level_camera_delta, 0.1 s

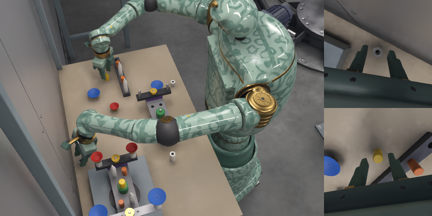R -248 1178 1068, 0 100 1, 35 -1 94, 42. L -304 1178 630, -29 94 -18, -52 0 85, 42. Base. Camera 1223, 1 80 59, 100 -1 0

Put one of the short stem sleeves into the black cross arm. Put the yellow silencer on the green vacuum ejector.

R499521501500500499500 L500521500500500500500
